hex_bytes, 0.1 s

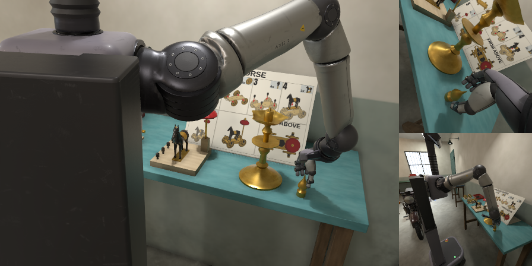R 309 505 767, -1 100 0, -15 0 99, 44, tips 13 11 104, 18 67 106, 3 68 105, -11 68 102. Base. Camera 566, 2 44 90, 100 -4 0

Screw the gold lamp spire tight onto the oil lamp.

7FD7FE877800800800759800800800800800800800800800800800800800800800
